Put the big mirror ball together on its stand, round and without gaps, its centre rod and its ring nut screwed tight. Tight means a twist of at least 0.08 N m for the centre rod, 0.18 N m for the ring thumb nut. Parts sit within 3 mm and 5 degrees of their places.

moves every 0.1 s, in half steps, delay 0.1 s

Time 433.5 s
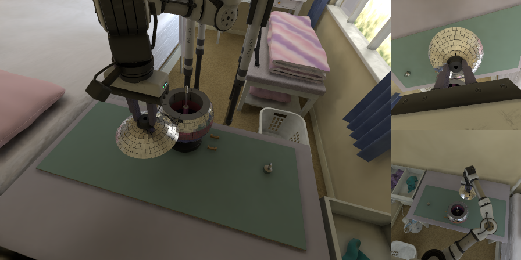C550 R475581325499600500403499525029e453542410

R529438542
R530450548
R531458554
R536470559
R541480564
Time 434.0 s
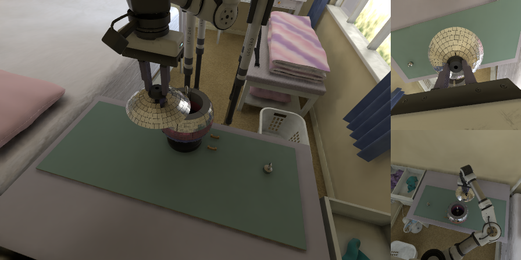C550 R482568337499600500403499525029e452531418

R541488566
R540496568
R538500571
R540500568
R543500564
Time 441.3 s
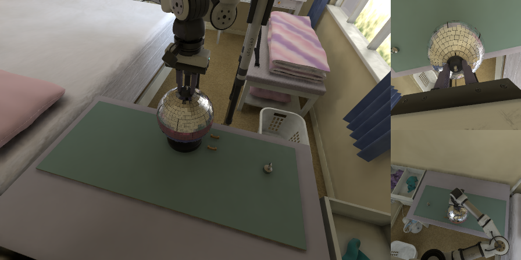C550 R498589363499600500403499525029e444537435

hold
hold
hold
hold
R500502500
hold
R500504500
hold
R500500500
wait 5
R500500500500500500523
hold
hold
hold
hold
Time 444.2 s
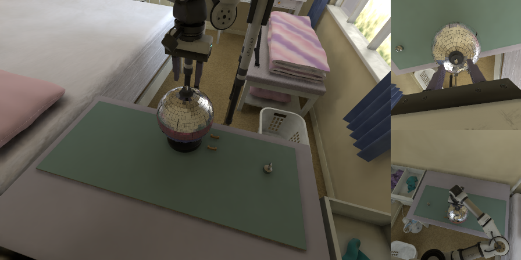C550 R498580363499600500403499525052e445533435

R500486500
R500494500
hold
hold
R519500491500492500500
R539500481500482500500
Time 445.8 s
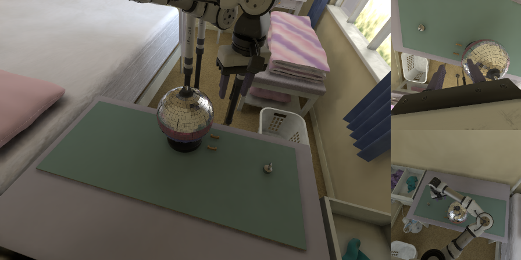C550 R532580348500600500404500473052e461532403

R568548473500470500500
R567556475498472500500e544536444
R566562473498472500500
R566566473500472498500
R565566473500472498500
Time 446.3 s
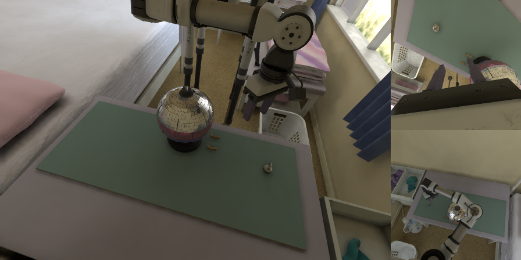C550 R549592341500600500414500448052e472540388

R563564474500472500500
R562566472498472500500
R564568471498472500500
R562570472500472498500
R558568472500472498500
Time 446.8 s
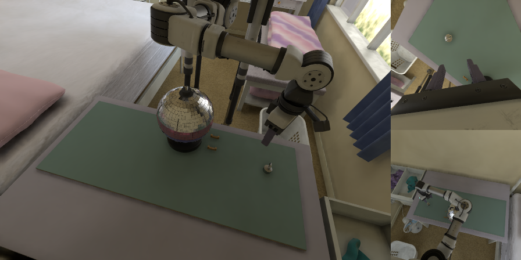C550 R565609334500600501430500429052e486549377

R543574479498478500500
R528578485498484500500
R513568492
R503550495
R500534500
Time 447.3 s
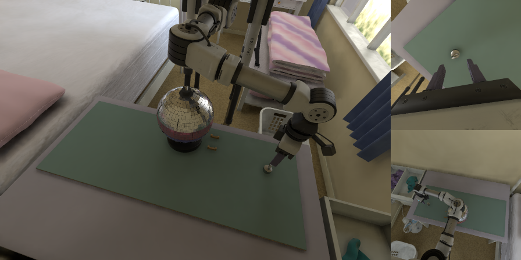C550 R575628329500600501443500418052e496559372

R500528500
R500520500
R500514500
R500506502
hold
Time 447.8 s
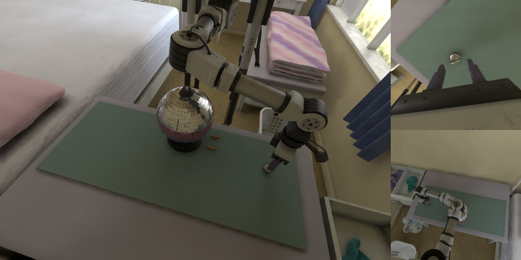C550 R575634329500600500443500418052e497562372

hold
hold
R500508502500502500497
R501516504500504500493
R501522504500506500500
R500524502500508500491
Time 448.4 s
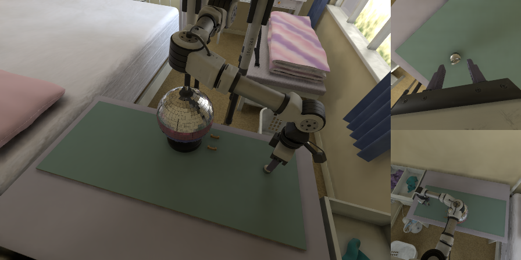C550 R575636330500600500442500419052e496563372

R500528502500508500500
R500532502500506500500
R500532502
R500530502
R500524500
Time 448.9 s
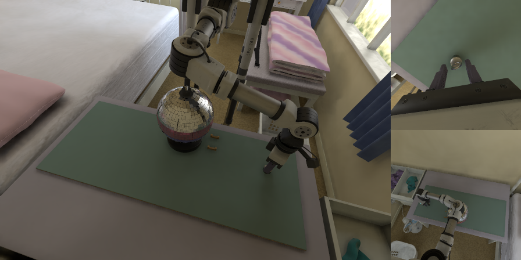C550 R575643330500600500437500422043e497566372

R500516500500500500503
R500508500
hold
hold
R500500500500500500503
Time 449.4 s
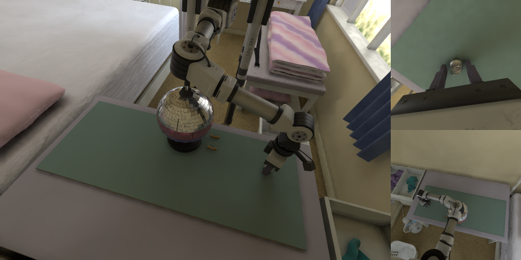C550 R575647330500600500437500422043e497568372

R500500500500500500496
hold
hold
R502502498
R501506496498500498495
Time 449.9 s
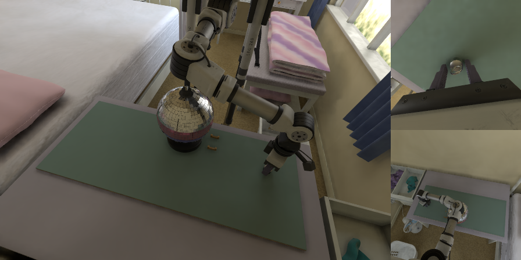C550 R575647330500600500437500422042e497568372

R501510496
R500510498
hold
hold
R500500500500500500463
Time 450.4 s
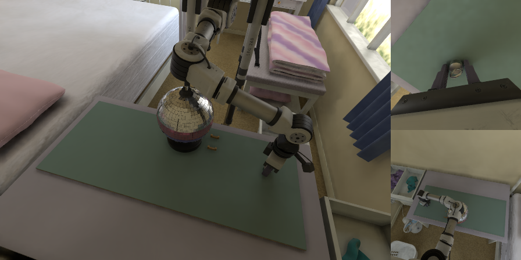C550 R576649330501600499437500422037e498569372

hold
hold
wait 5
R500478500
R498452500
R496424503
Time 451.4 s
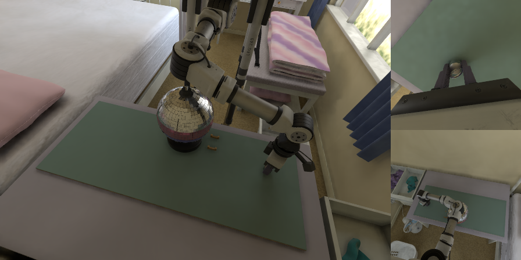C550 R576646330501600499437500422028e497569372

R493410507502500502500
R482404511
R468406515e464456516
R455412520
R449418523
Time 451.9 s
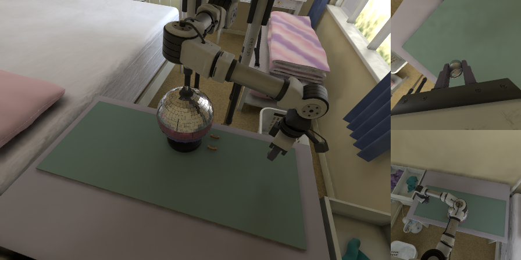C550 R571624332500600500437500422028e492557373

R447420523
R449422523
R447418525
R445416525
R444416527
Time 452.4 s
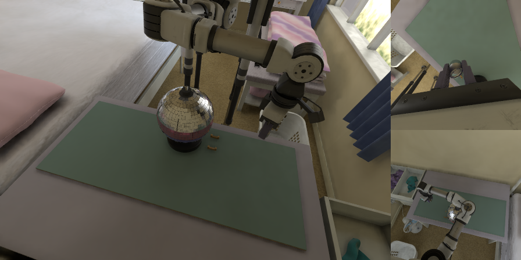C550 R558603338500600500437500422028e480547381

R443418526
R444422527
R440428528
R430436530
R422444531e449490557
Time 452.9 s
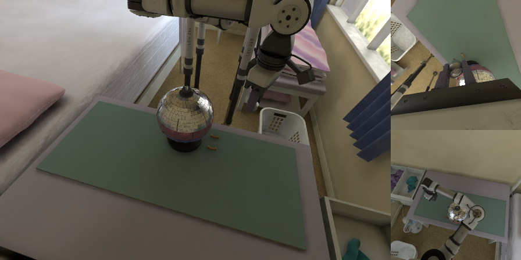C550 R543583345500600500437500422028e469537393

R414454534
R410464535
R409474537
R409478539e452476589
R409480539e457474594
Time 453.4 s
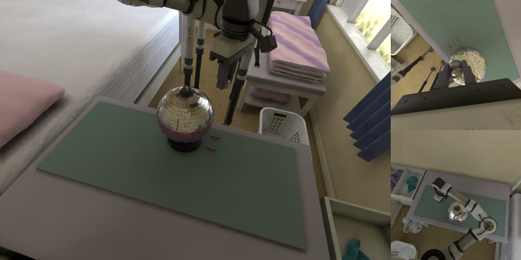C550 R521574354500600500437500422028e455536409

R407480538e462488587
R410488535
R416496530e474502575
R446514519e487486559
R479528508e495488531
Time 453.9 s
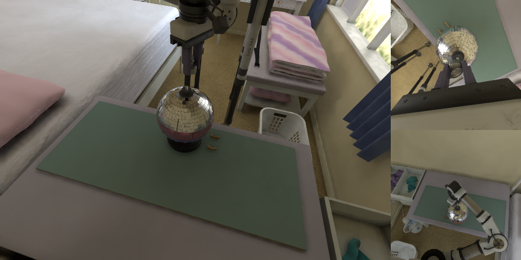C550 R499571363500600500437500422028e446534431

R498524500e497498509
Re498502502
hold
hold
hold
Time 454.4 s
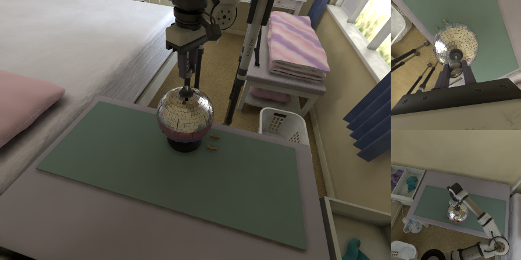C550 R498574364500600500437500422028e445532435

R502506500
R502510502
R502516502
R502518500
R502522500
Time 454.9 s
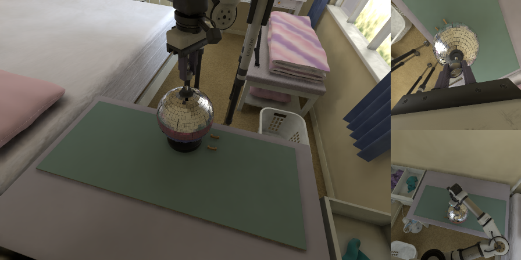C550 R498577364500600500437500422028e445533435

R500522500
R500522500
R500520500
R500514498
R500508498
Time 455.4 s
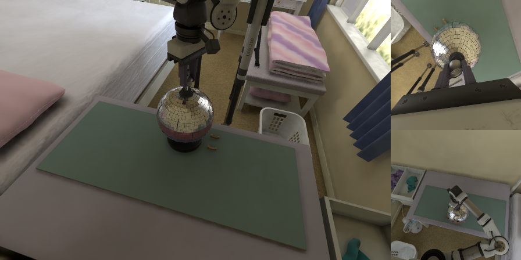C550 R498582364500600500437500422028e444535435

R500504500
hold
R500500500
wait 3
R498502500
hold
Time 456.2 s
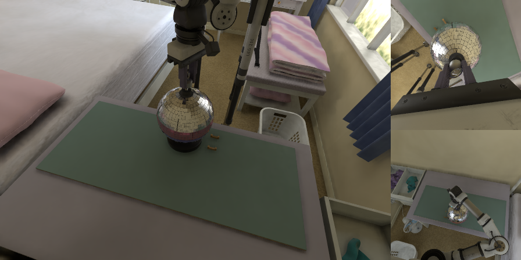C550 R498583363500600500437500422028e444536435

R498504500
R498504500
R498506500
R500506500
R500506500
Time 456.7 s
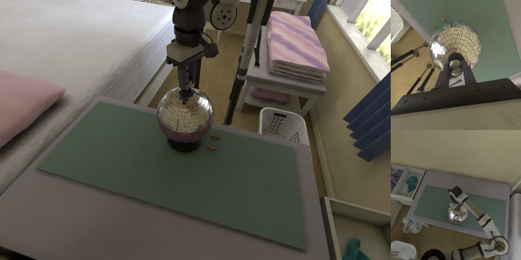C550 R498584363500600500437500422028e444536435

R500506500
R500504500
R500504500
R500506500
R500506500
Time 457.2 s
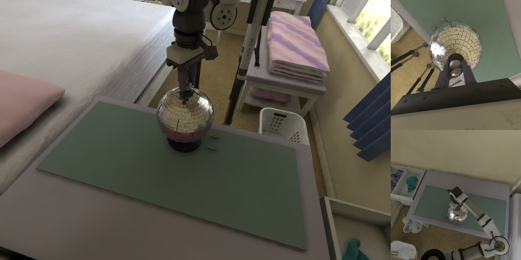C550 R498585363500600500437500422028e444537435

R500504498
R500500498
hold
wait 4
R500500500500516500500
R500500500500532500500
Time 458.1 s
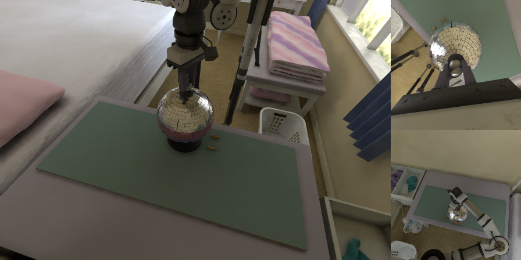C550 R498586363500600500437500422028e444537435

R500500500500542500500
R500500500500542500500
R498500500500542500500
R498500500500542500500
R498500500500540500500
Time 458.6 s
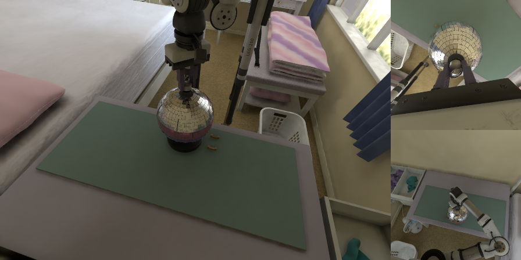C550 R498586363500600500414500449028e445534436

R500500500500540500500
R500500500500540500500
R500500500500542500500
R498500502500542500500e502494502
R498500502500540500500e493518497
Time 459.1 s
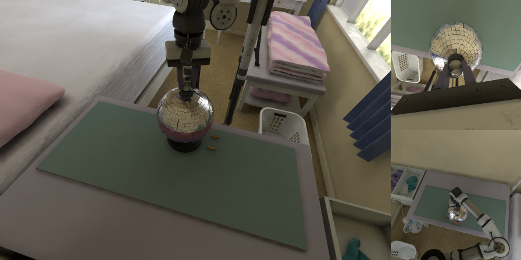C550 R498586363500600500402500483028e446530437

R498500502500540500500e495518495
R498500502500540500500e500502500
R498500502500542500500e505488503
R498500502502542500500
R498500502502540500500e502494502
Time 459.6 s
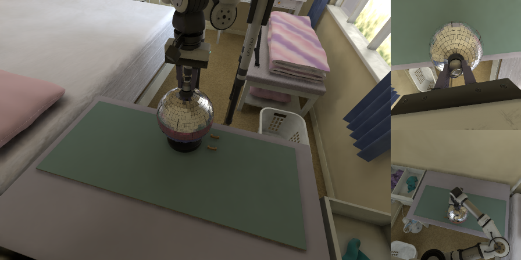C550 R498586363500600500402500518028e445531437

R498500502500540500500e495516497
R498500502500540500500e495518497
R498500502500540500500e500502500
R498500502500540500500e503488504
R498500502502542500500e505484505
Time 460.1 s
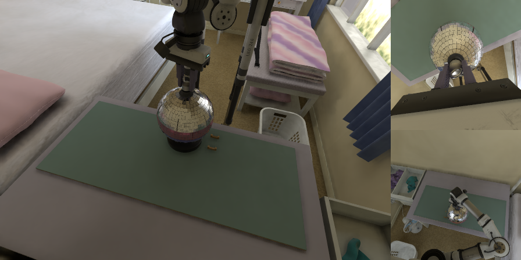C550 R498586363500600500414500551028e445531437

R498500502502542500500e502494502
R498500502500538500500e495518495
R498500502500524500500e493524493
hold
hold
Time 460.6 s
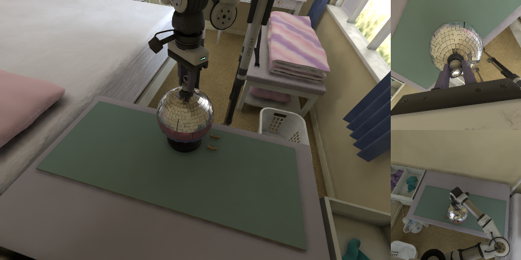C550 R498586364500600500433500574028e445532437

hold
R498500502500500500514
R500500502500500500510
hold
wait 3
R500500500500496500500
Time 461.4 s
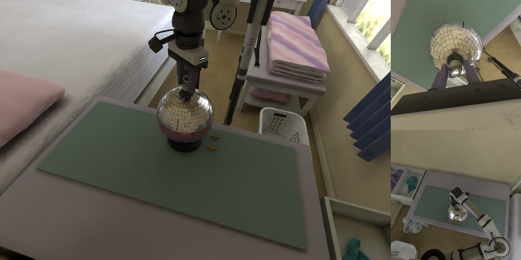C550 R498586364500600500433500574038e445532437

R500500500500484500500
R502500500500464500500
R502500500500434500500
R502500500500406500500
R500500500500392500500
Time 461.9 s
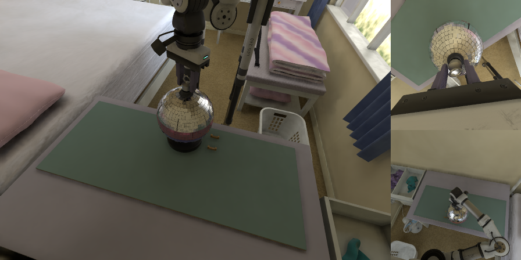C550 R498586364500600500417500556038e444535436

R500502500500388500500
R498502500500388502500e497512496
R500500500500388502500e500504498
R500498500500388500500e500506498
R500500500500388498500e500500502
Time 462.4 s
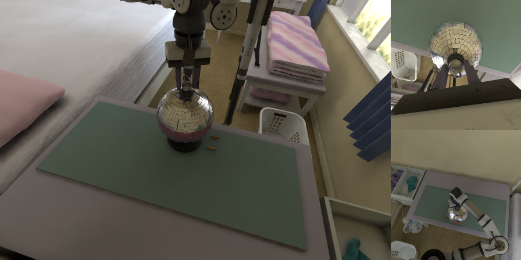C550 R498586364499600500407499464038e443541434

R500500500500388500500e498504500
R500500502500394500500e500502500
R500500500500430500500e500502500
R500500500500472500500
R500498500
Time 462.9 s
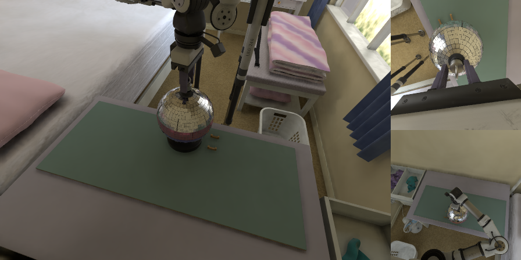C550 R498586364500600500468500405038e443542434

R500500500500500500500
hold
hold
R500500500500500500492
hold
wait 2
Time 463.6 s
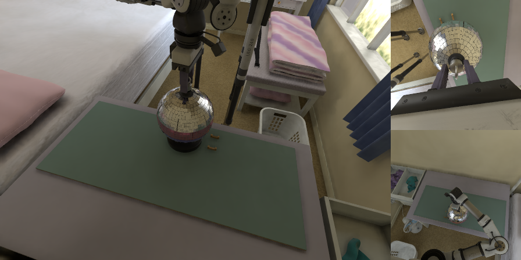C550 R498586364500600500470500405031e443541434

R500500500500500500492
hold
hold
hold
R500500502500500500492
hold
hold
R500500500
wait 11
R500500500500508500500
R500500500500520500500
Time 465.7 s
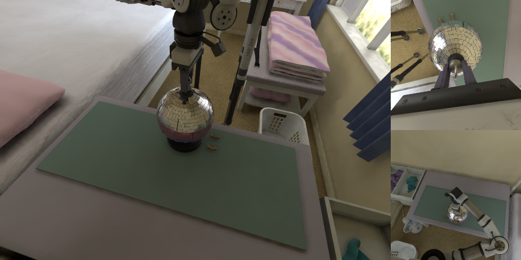C550 R498586364500600500470500405029e443541434

R500500500500530500500
R500500500500532500500
R500500500500532500500
R500500500500534500500
R500500500500534500500
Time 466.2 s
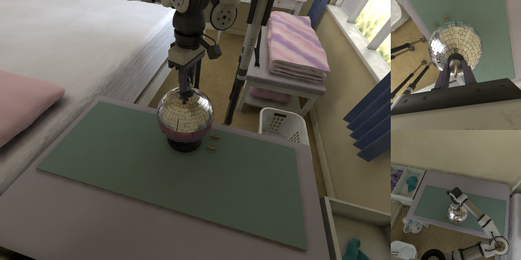C550 R498586364500600500447500415029e443539435

R500500500500534500500
R500500500500532500500
R500500500500532500500
R500500500500534500500
R500500500500534500500
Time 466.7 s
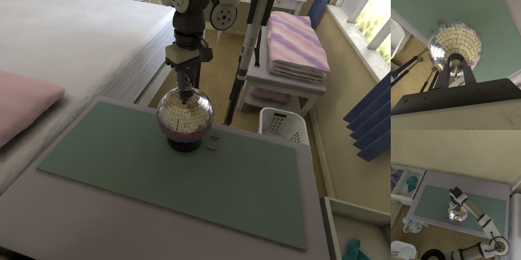C550 R498586364500600500425500434029e444536436

R500500500500532500500
R500500500500532500500
R500500500500534500500
R500500500500534500500
R500500500500534500500
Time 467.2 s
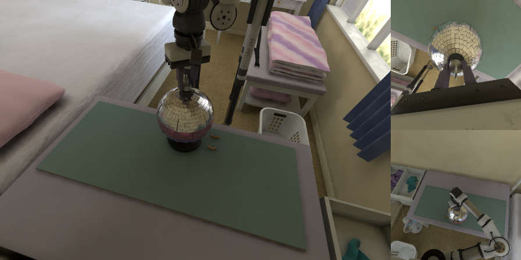C550 R498586364500600500409500459029e445533437

R500500500498532500500
R500500500498526500500
hold
R500500500500504500500
hold
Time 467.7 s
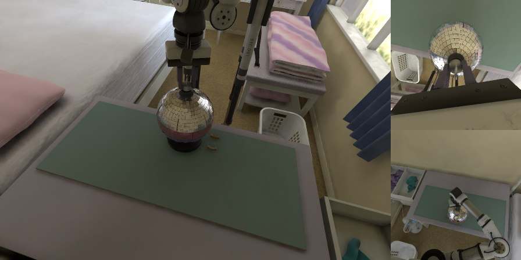C550 R498586364500600500402500479029e446530438

hold
R500500500500518500500
R500500500500548500500
R500500500500572500500
R500500500500582500500
R500500500500584500500
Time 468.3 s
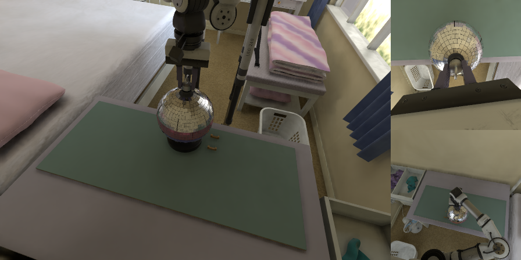C550 R498586364500600500401500514029e447527438

R500500500500584500500
R500500500500566500500
R500500500500534500500
R500500500500510500500
hold
